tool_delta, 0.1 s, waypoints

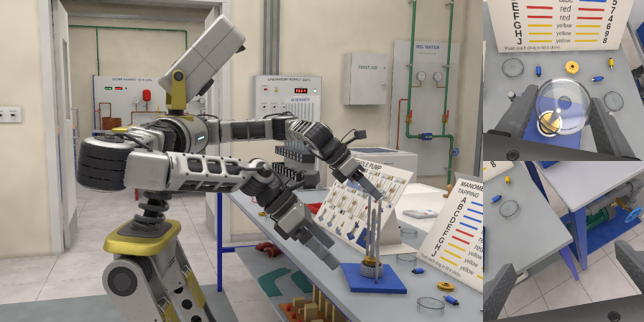R 177 289 819, 71 69 -9, -13 0 -99, 110. L 352 231 1115, 71 70 -5, -7 0 -100, 57. Base. Camera 476, 0 13 99, 100 -1 0

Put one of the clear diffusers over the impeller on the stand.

R500500500500499500500 L466500537500500500490
